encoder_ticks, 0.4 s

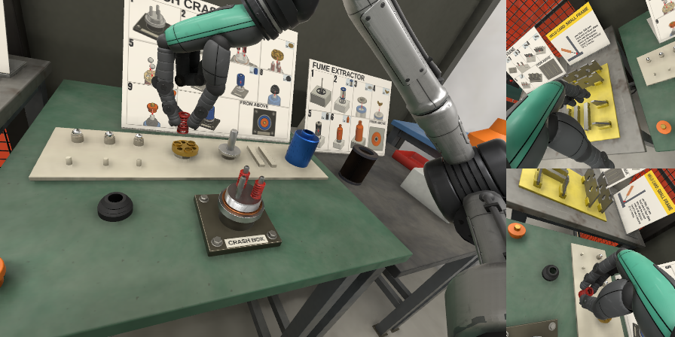R joints 130 70 -70 113 106 -82 7, 514 -207 143, 1 1 -100, 74 67 1, 6, tips 15 36 125, 24 56 126, 6 58 126, -10 42 59, -21 41 54. L joints 148 33 -63 99 92 -115 66, 469 83 285, 0 0 -100, -100 0 0, 96, tips 15 12 123, 21 -106 124, 4 -106 125, -13 -107 122, -28 -104 102. Torso joints 60. Base. Head -42 14. Camera 254 -63 268, 56 -65 -51, -61 -74 27
3533,2845,1246,3337,3259,1117,2126,6,15,36,125,24,56,126,6,58,126,-10,42,59,-21,41,54,3734,2423,1326,3177,3093,739,2801,96,15,12,123,21,-106,124,4,-106,125,-13,-107,122,-28,-104,102,60,0,0,2048,1571,2207

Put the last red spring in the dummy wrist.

3552,2981,1296,3456,3295,1073,2198,0,16,43,123,23,52,125,6,54,124,-10,42,59,-21,40,54,3735,2423,1326,3177,3093,739,2801,96,15,12,123,21,-106,124,4,-106,125,-13,-107,122,-28,-104,102,60,0,0,2048,1571,2207
